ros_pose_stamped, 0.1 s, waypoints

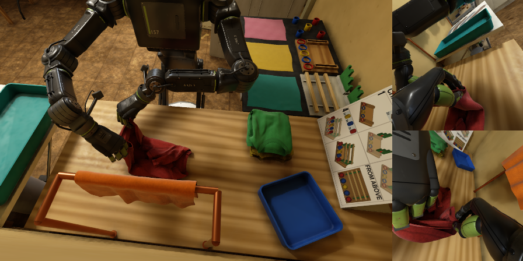R 584 -105 167, -2 -6 -100, 31 95 -6, 0, tips 16 43 122, 20 58 125, 3 56 124, -13 52 122, -28 53 109. L 446 -104 166, 6 -14 -99, -42 89 -15, 0, tips 17 -44 122, 24 -57 126, 4 -58 125, -12 -51 122, -28 -52 110. Base. Camera 862 196 812, -51 -5 -86, -9 100 0
right_pose: {position: {x: 0.5836, y: -0.1055, z: 0.1671}, orientation: {x: -0.158, y: -0.987, z: 0.032, w: 0.004}}
right_gripper: {position: 0.0000}
right_thumb: {thumb_x: 0.0158, thumb_y: 0.0429, thumb_z: 0.1224}
right_index: {index_x: 0.0195, index_y: 0.0577, index_z: 0.1253}
right_middle: {middle_x: 0.0032, middle_y: 0.0558, middle_z: 0.1244}
right_ring: {ring_x: -0.0127, ring_y: 0.0516, ring_z: 0.1218}
right_little: {little_x: -0.0275, little_y: 0.0529, little_z: 0.1092}
left_pose: {position: {x: 0.4465, y: -0.1041, z: 0.1661}, orientation: {x: -0.219, y: 0.973, z: -0.074, w: 0.015}}
left_gripper: {position: 0.0000}
left_thumb: {thumb_x: 0.0165, thumb_y: -0.0438, thumb_z: 0.1221}
left_index: {index_x: 0.0240, index_y: -0.0568, index_z: 0.1258}
left_middle: {middle_x: 0.0037, middle_y: -0.0577, middle_z: 0.1253}
left_ring: {ring_x: -0.0121, ring_y: -0.0505, ring_z: 0.1218}
left_little: {little_x: -0.0279, little_y: -0.0522, little_z: 0.1096}
base: {forward: 0.0000, left: 0.0000, turn_left: 0.000}

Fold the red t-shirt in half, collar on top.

right_pose: {position: {x: 0.5838, y: -0.0903, z: 0.1693}, orientation: {x: -0.158, y: -0.987, z: 0.036, w: 0.007}}
right_thumb: {thumb_x: 0.0187, thumb_y: 0.0662, thumb_z: 0.1107}
right_index: {index_x: 0.0196, index_y: 0.0408, index_z: 0.1184}
right_middle: {middle_x: 0.0045, middle_y: 0.0494, middle_z: 0.1217}
right_ring: {ring_x: -0.0127, ring_y: 0.0518, ring_z: 0.1218}
right_little: {little_x: -0.0274, little_y: 0.0534, little_z: 0.1093}
left_pose: {position: {x: 0.4458, y: -0.0884, z: 0.1688}, orientation: {x: -0.218, y: 0.972, z: -0.084, w: 0.016}}
left_thumb: {thumb_x: 0.0187, thumb_y: -0.0660, thumb_z: 0.1107}
left_index: {index_x: 0.0200, index_y: -0.0390, index_z: 0.1180}
left_middle: {middle_x: 0.0045, middle_y: -0.0492, middle_z: 0.1214}
left_ring: {ring_x: -0.0121, ring_y: -0.0508, ring_z: 0.1218}
left_little: {little_x: -0.0278, little_y: -0.0531, little_z: 0.1096}
base: {forward: 0.0005, left: 0.0001, turn_left: 0.000}
